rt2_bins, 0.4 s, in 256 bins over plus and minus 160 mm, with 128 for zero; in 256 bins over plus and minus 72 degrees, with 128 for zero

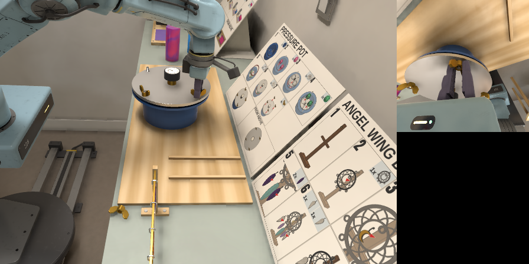R 654 -23 135, 0 0 -100, -29 -96 0, 13. Base. Camera 565 -737 549, 11 79 -60, 99 -8 8

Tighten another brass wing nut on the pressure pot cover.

0 127 129 128 128 128 99 255 128 128 128
